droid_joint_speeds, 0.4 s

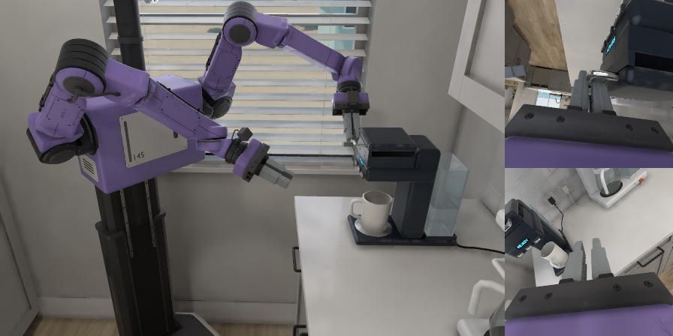R joints 138 0 57 115 24 58 127, 497 135 265, 81 43 -40, 34 -90 -29, 14. L joints 151 -8 -49 106 -133 94 32, 508 388 311, 52 -49 -70, 70 72 2, 9. Torso joints 844. Camera 1081 -519 727, -66 61 -44, 68 73 0

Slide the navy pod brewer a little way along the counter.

[-0.26, -0.08, -0.02, -0.21, -0.57, -0.37, -0.05, 0.89, 0.03, -0.05, 0.01, 0.07, 0.02, -0.01, 0.00, 1.00, 0.000]
